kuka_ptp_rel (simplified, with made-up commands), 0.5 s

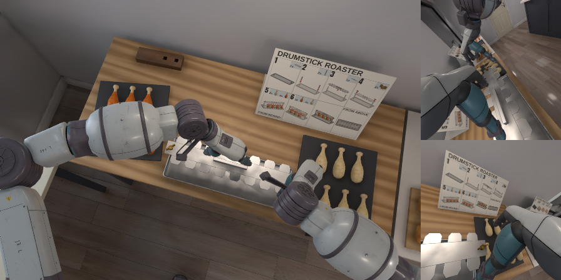R joints 100 53 -81 125 50 -101 97, 648 -211 221, 0 1 -100, 85 -52 0, 85, tips 21 -13 152, 21 129 153, 8 54 93. L joints 116 42 -100 103 116 -51 -38, 654 20 223, 0 -2 -100, -1 100 -2, 84, tips 21 13 152, 21 -129 153, 9 -54 93. Torso joints 507. Base. Camera 418 12 1216, 27 8 -96, 28 -96 0

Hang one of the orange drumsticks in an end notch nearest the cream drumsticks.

R: PTP_REL {A1 0.15, A2 0.11, A3 0.14, A4 0.07, A5 0.11, A6 -0.02, A7 -0.06}
R: GRIP(85.0)
L: PTP_REL {A1 -0.72, A2 8.04, A3 -0.78, A4 -0.54, A5 -0.36, A6 -0.97, A7 -7.55}
L: GRIP(58.8)
L: SET_thumb({thumb_x 0.3, thumb_y -17.6, thumb_z 0.8})
L: SET_index({index_x 0.0, index_y 15.3, index_z 1.0})
SET_torso({t1 -1.0})
